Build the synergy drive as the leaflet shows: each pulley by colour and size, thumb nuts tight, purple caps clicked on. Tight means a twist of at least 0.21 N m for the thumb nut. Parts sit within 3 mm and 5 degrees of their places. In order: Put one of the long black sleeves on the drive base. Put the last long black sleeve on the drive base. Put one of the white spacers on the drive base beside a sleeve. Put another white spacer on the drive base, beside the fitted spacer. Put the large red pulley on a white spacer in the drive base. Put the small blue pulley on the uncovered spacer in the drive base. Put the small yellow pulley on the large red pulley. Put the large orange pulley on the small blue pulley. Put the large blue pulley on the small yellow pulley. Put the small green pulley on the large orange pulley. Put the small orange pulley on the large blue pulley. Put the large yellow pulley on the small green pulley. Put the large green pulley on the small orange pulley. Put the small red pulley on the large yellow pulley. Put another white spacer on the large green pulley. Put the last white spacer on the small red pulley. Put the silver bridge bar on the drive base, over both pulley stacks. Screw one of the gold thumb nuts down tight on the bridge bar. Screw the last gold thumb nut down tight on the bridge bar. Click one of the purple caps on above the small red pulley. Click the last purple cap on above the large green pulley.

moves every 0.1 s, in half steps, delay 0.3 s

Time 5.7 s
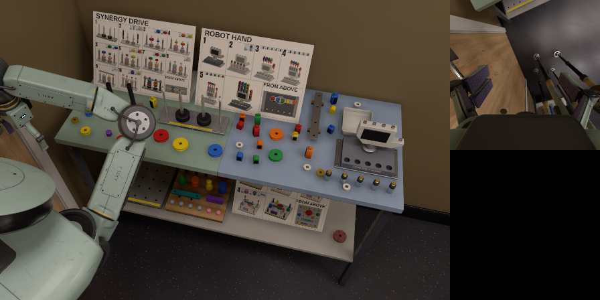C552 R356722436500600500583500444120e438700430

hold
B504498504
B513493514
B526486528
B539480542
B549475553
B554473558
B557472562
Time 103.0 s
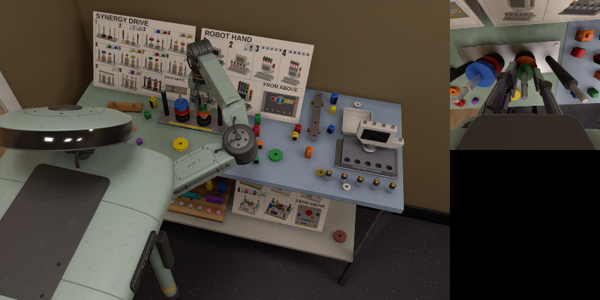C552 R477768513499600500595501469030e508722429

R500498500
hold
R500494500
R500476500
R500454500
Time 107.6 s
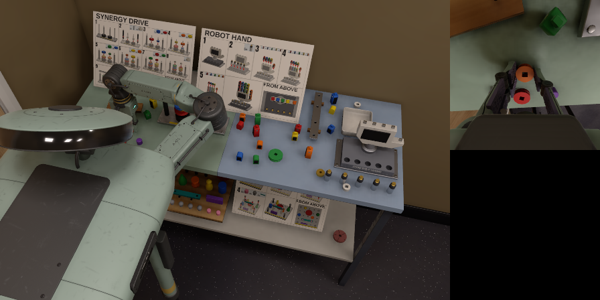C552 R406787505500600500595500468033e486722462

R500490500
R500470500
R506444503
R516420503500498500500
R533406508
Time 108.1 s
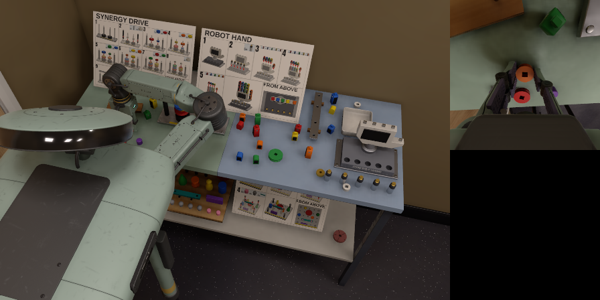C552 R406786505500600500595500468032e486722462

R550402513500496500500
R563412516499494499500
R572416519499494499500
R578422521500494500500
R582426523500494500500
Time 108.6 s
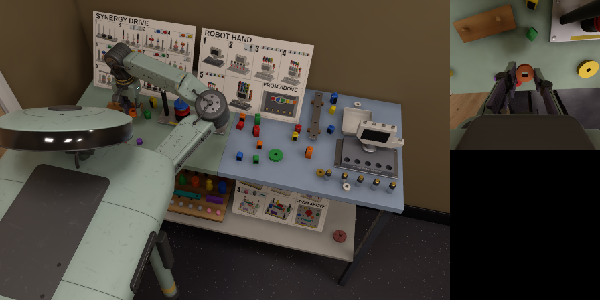C552 R414764507500600501595501470032e488714456

R589438524499494499500
R599450527500494497500
R602474527501492499500
R598500526501492499500
R578518521
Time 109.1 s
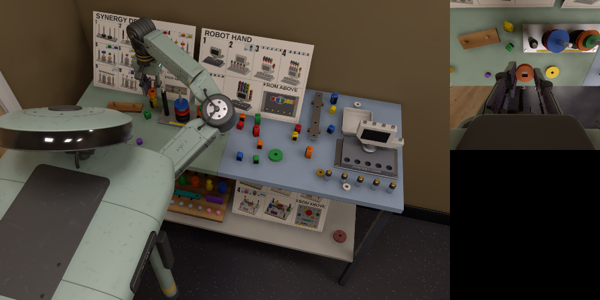C552 R435745512499600500597501475032e493709448

R553522516500496497500
R530518508
R513508504
hold
hold
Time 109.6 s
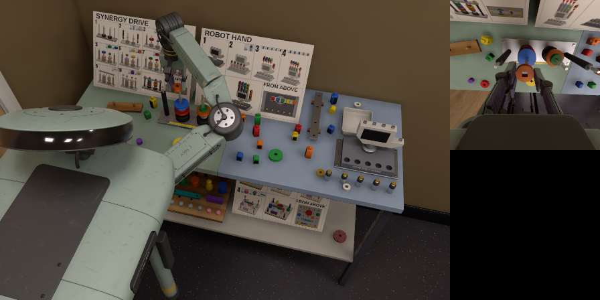C552 R455746518500600500598500481032e498713443

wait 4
R497510500
R497520500500502500500
R497526500e506506497
R500528500e507508495
R500532500e507514498
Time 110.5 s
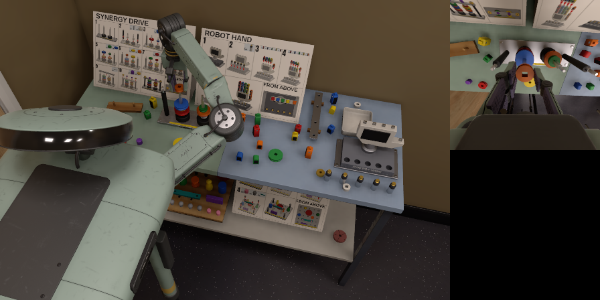C552 R456747518500600500598500481032e498714443

R500538500e508518497
R500546500
R500550500
R500544500
R499528499
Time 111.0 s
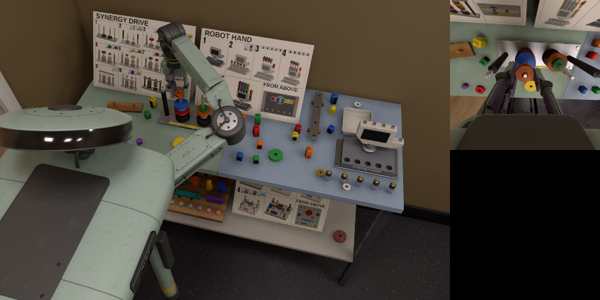C552 R455755518500600500598500480032e500717443

R499512499
hold
hold
hold
R500500500499500501511
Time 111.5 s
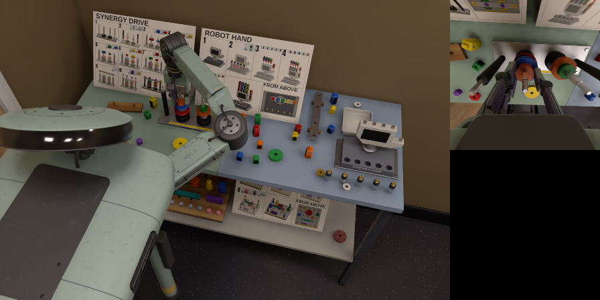C552 R456764518500600501598500480032e502721442

hold
R500498500
R500494500
R500478500
R500460500
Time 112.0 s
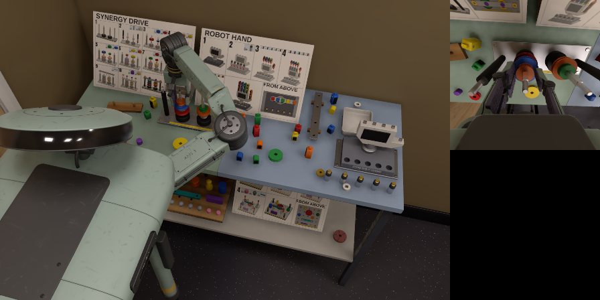C552 R455764518500600500598500480042e502721442

R500434494
R499422486
R501436466
R500464446500502500500
R500504425
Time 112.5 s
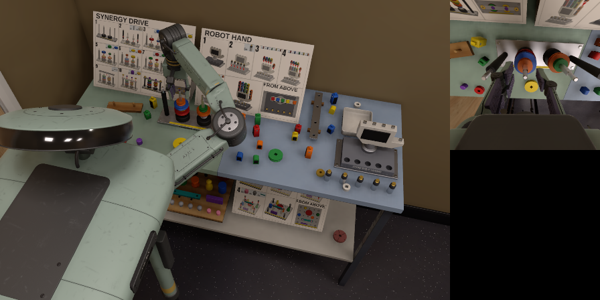C552 R455754517500600500598500480043e500717442

R501534412500504500500
R499554408499504501500
R500560411e531510420
R499568424497502500500e523496424
R500570441497502500500e517504442
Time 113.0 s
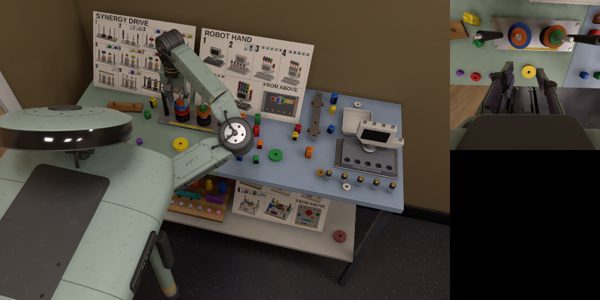C552 R455752500500600501597500478043e505715431

R498560466499502501500
R501544484
R500522497
hold
hold
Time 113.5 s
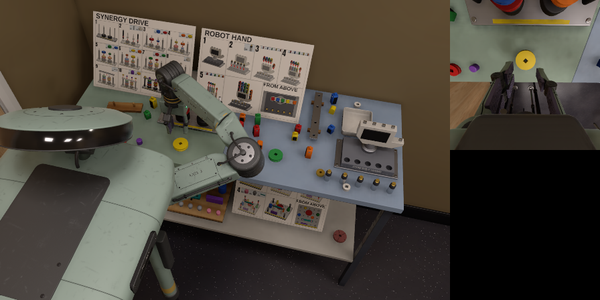C552 R455768485500600501597500476043e511718415

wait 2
R503510500500500500525
R503520500
R503526500
R501528499
R500532500
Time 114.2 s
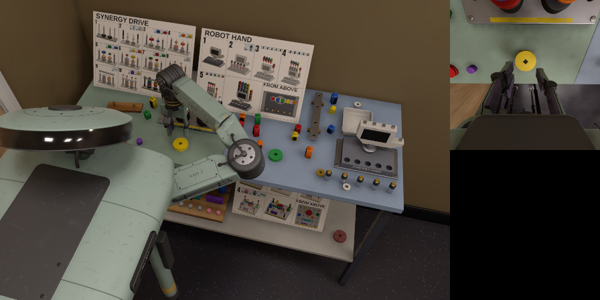C552 R455770485500600500597500476043e512720415

R500538500
R500542500
R500542500
R500538500
R500534500
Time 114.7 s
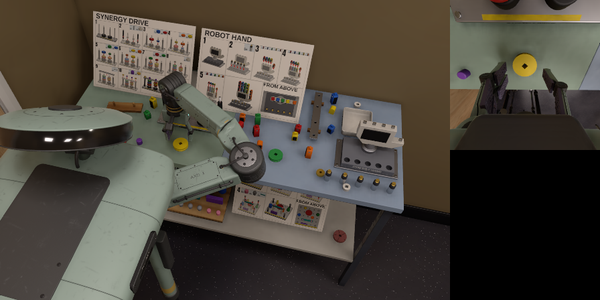C552 R456778485500600500597500476068e513724415

R500520500
hold
hold
hold
R500500500500500500460
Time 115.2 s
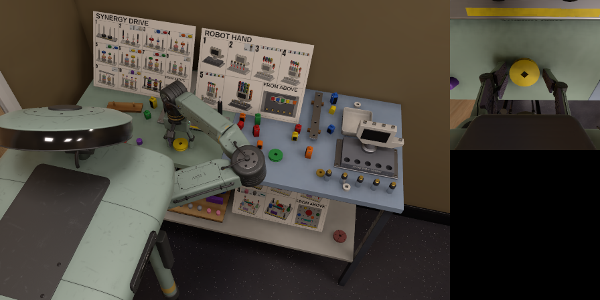C552 R456787485500600500597500476068e514728415

R500500500500500500460
R500500500500500500460
R500500500500500500460
R500500500500500500460
R500500500500500500490
R500500500500500500490
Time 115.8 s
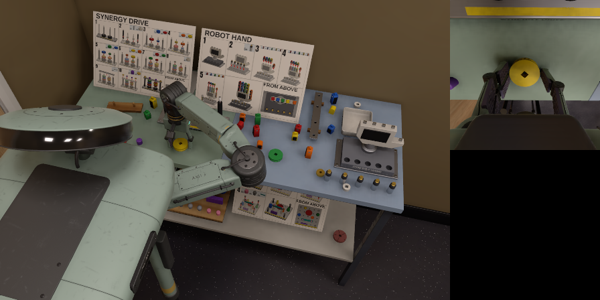C552 R456787485500600500597500476057e514728415

R500500500500500500490
R501492501500502500500
R501476501500508500500
R504454504500516500500
R508434510499522499500
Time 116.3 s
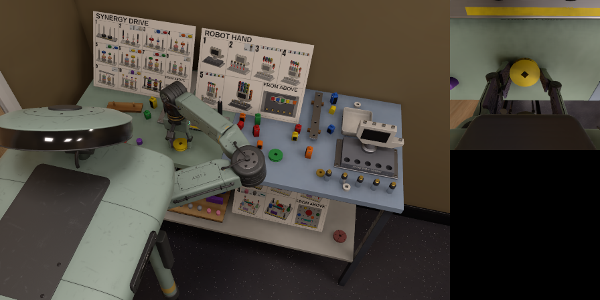C552 R456787485500600500597500476054e514728415

R514420518499528499500
R520408529500534500500
R524406533500536500500
R526412537500536500500
R529420540500536500500
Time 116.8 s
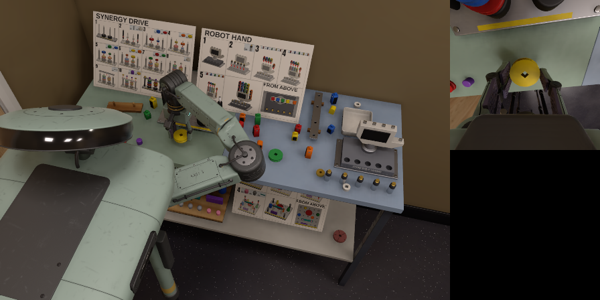C552 R457774487500600500592500461054e512721415

R533430544500536500500
R535444548500536500500
R540456552500536500500e477466525
R541474553501534499500
R541488556501532499500
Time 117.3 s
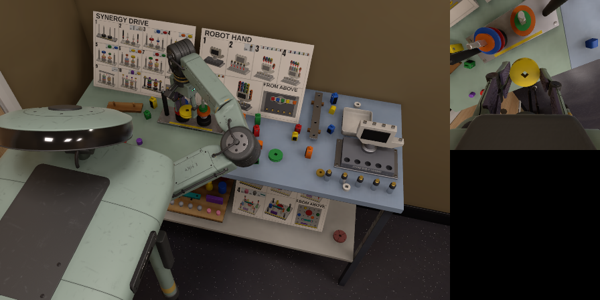C552 R465752497499600500575500434054e507709419

R537502549501528499500
R527508535501518499500
R517508520501510499500
hold
hold
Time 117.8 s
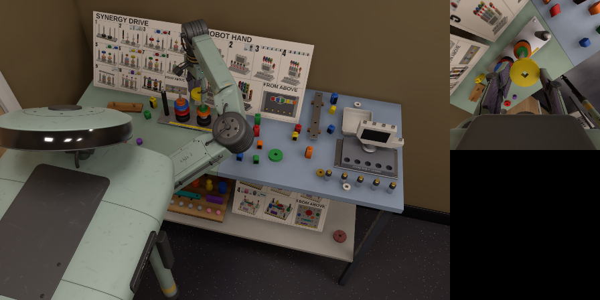C552 R475746510499600499552500415054e502704426

hold
hold
hold
hold
hold
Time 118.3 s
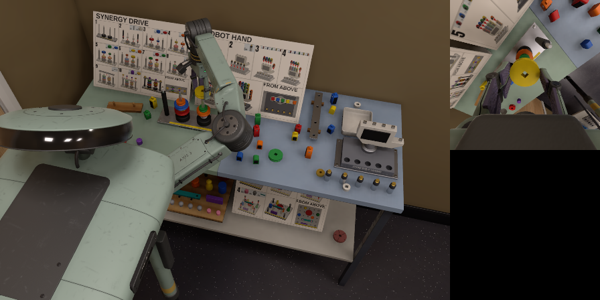C552 R477747513500600500548500413054e502705428

R499508501
R499518501
R499526501
R500528500
R500532500
R500538500
R500546500
R500548500
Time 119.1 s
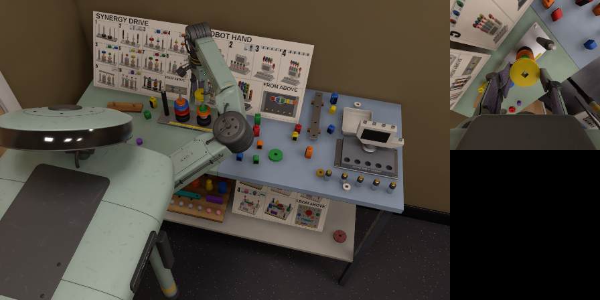C552 R476752513500600500549500413054e503707428

R500542500
R500528500
hold
R500504500
R500500500
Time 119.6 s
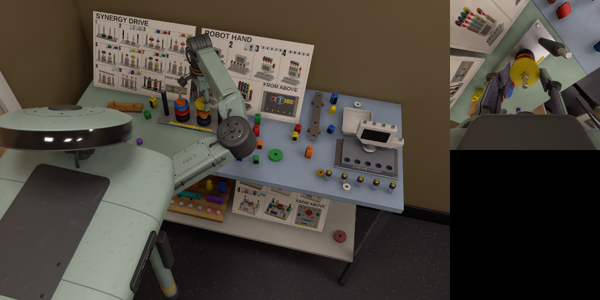C552 R476763513500600500549500413054e505712428

hold
R500500500500500500511
hold
R500498500
hold
R500494500
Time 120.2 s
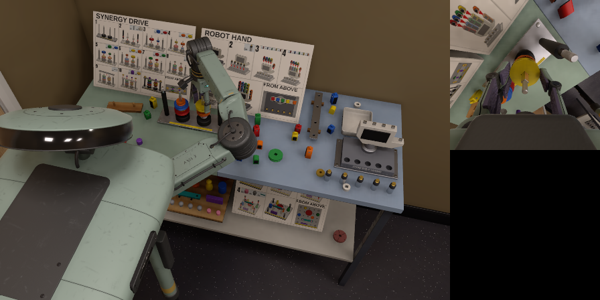C552 R476765513500600500549500413055e506713428

R500478500
R501456499
R506428497
R515414489500502500500
R540424477500508500500
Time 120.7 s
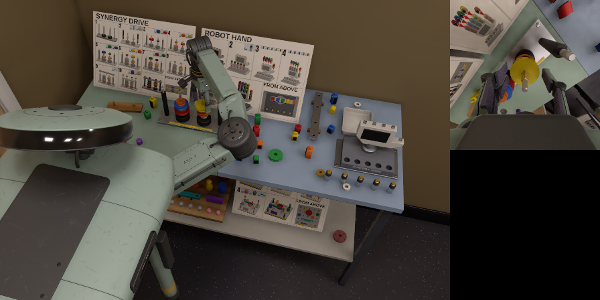C552 R476763513500600500549500413065e505712428

R565448461500512500500
R585474447499516499500e512488438
R596492441499518499500e516496431
R597502440500518500500e518504433
R599508441500520500500
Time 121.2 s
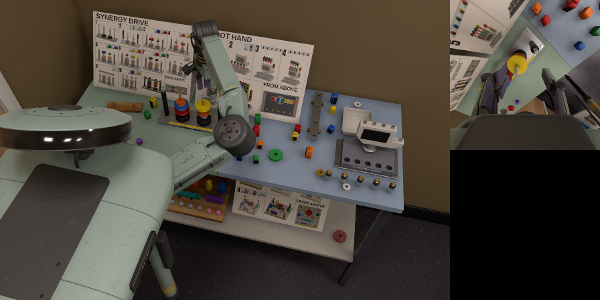C552 R484745508500600500545501410065e504705422

R596516441500520500500
R595524443499520499500
R595536443499520499500
R591544444499518499500
R586556446500520500500
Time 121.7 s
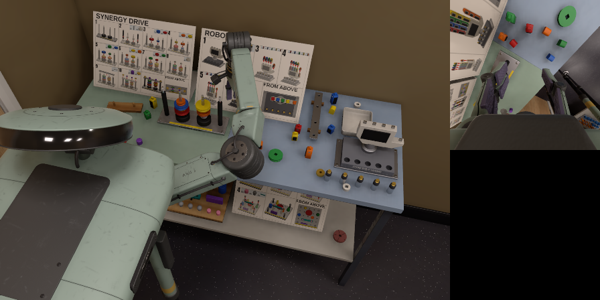C552 R509745493500600501529501404065e508706405

R582560450500520500500
R573566455500518500500
R562564461499514499500
R545552471499512499500
R528534484501508499500
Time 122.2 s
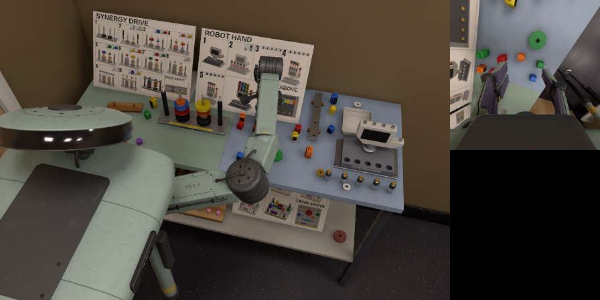C552 R532758478499600500511500401065e512714392

R515518492
hold
hold
hold
hold
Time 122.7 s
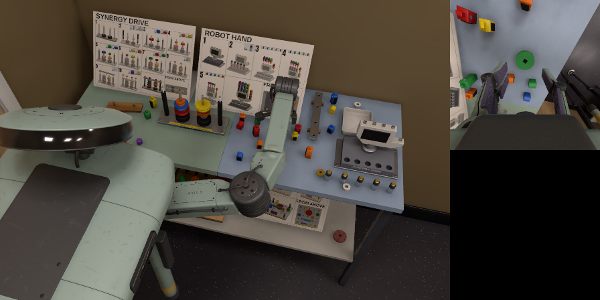C552 R543769472500600500502500400065e513720387

R499520501
R499544501
R500568500
R499578499
R497566500
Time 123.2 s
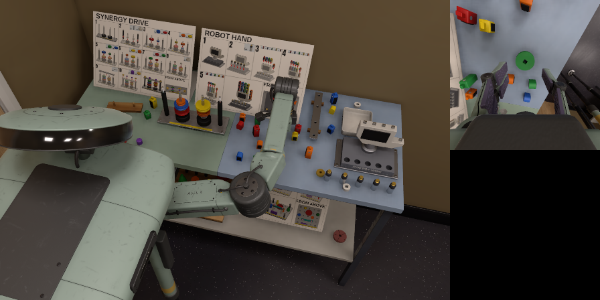C552 R543770472500600500502500400065e513721387

R500544500
R500522500
hold
hold
hold
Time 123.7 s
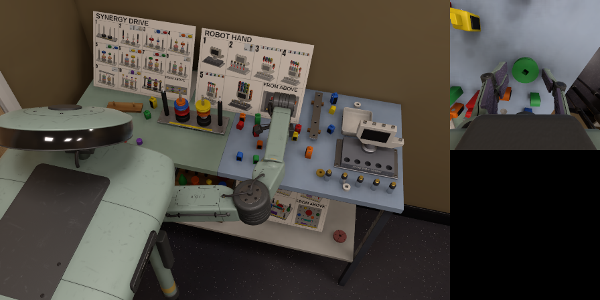C552 R542786472500600500502500400065e515728386

R500500500500500500460
R500500500500500500460
R500500500500500500460
R500500500500500500460
R500500500500500500460
R500500500500500500490
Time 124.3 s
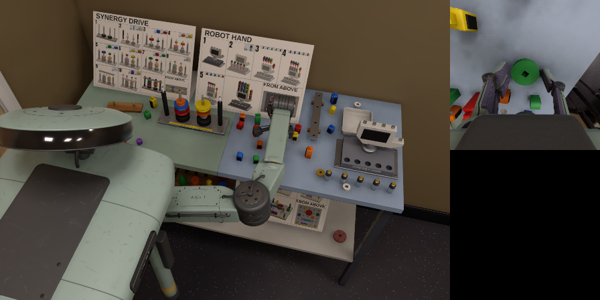C552 R542787472500600500502500400060e515729386

R500500500500500500490
R500500500500500500490
R500488500
R500470500
R494444503
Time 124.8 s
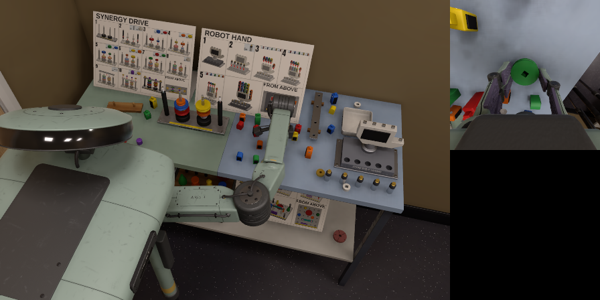C552 R542787472500600500502500400050e515729386

R485422508497498500500
R467410519499496501500
R449414527500492500500
R435422533500490500500
R424426539500490500500
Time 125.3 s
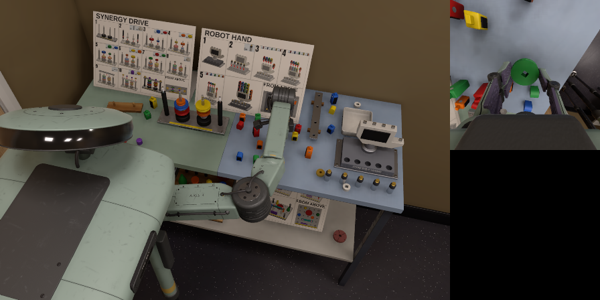C552 R541777473500600500503500400050e514724387

R422434542499490501500e486456536
R420434544499488501500
R420438541500488500500
R417442544500490500500
R413450546500490500500
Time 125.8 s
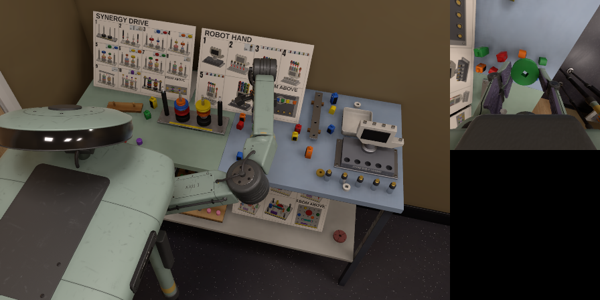C552 R524757482500600500511500401050e511712394

R408460549499488501500
R406472550500488503500
R404482550501488501500
R404492550500488500500
R402502552500488500500
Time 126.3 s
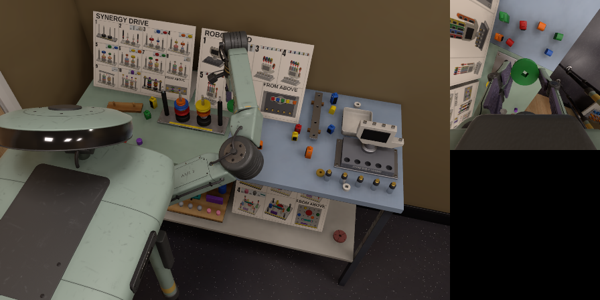C552 R502743493501600499521499402050e507704406

R405512552501488501500e487516572
R404520550501488501500e487524574
R408524549501490501500
R413524546500490500500
R428522538500492500500
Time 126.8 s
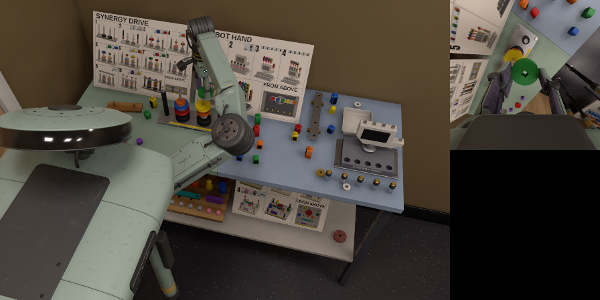C552 R477741507500600499531499405050e502702423

R450514528501494501500
R472508516
hold
R497500500
hold
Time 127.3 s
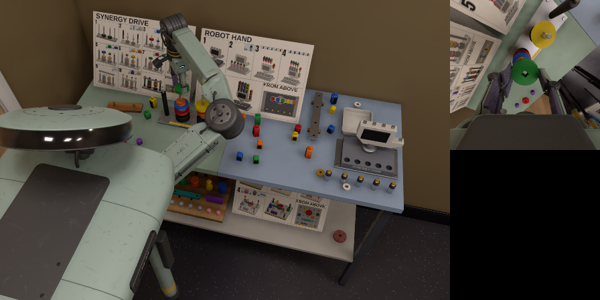C552 R457747517500600499539499408050e497705439

hold
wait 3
R499510499
R497522497500498500500
R499532499
R500534500
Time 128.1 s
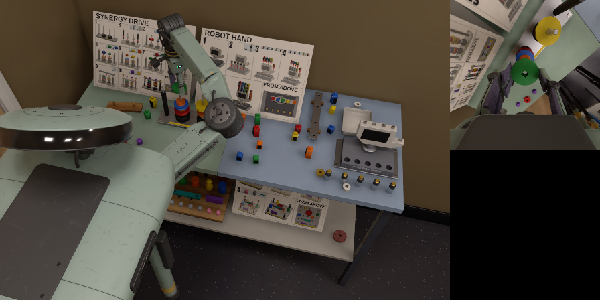C552 R456747518500600500539500408050e496705440

R500538500
R500542500
R500540500
R501532499
R501516499
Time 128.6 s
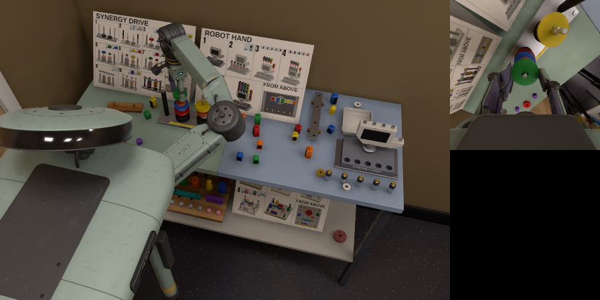C552 R455756518500600500540500408050e498708440

hold
hold
R500500500500500500510
R500498500
hold
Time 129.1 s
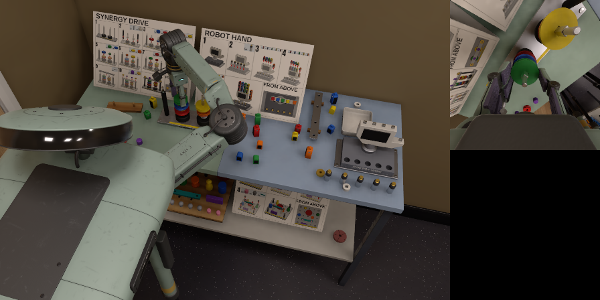C552 R455761518500600500540500408050e499711440

R500494500
R500478500
R499456499
R494428497
R484412494499502499500
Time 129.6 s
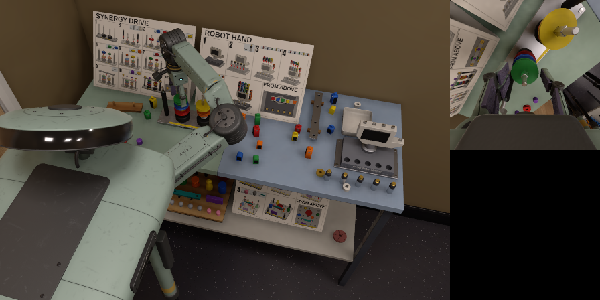C552 R455761518500600500540500408061e499711440

R459424482499506499500
R433450467500508500500e482476505
R413478456500510500500e489496512
R403498453500512500500e488496516
R398514452500514500500e489506525
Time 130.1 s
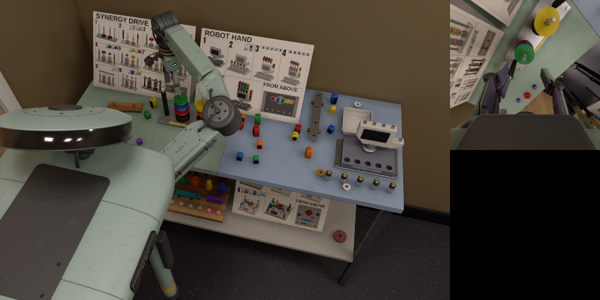C552 R450743515500600500537500407061e495703440

R397526450499514501500e486516533
R405538453499514501500e485514532
R408552455499514501500e480508531
R414562458500514500500e482528543
R422572462499514501500e481536548
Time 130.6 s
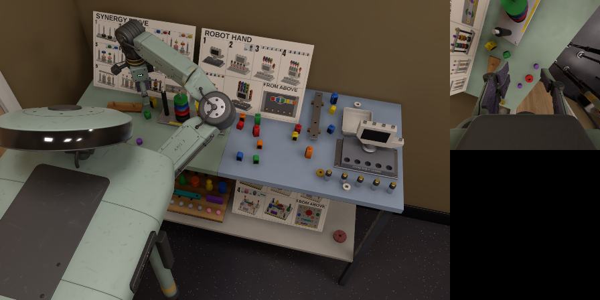C552 R425745503501600500527500404061e492703445

R433576467499514501500e481528539
R445576472500512503500
R459560479501508501500
R475540489
R488520495499502501500
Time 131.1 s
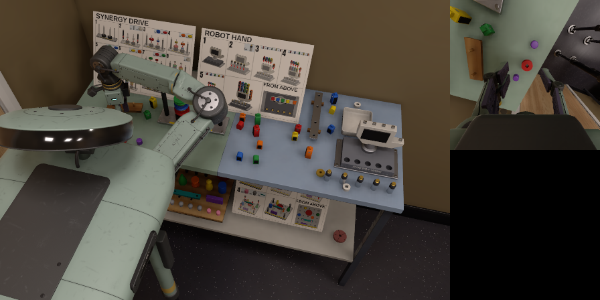C552 R404762493501600500514500401061e486708455

hold
hold
hold
R500500500
hold
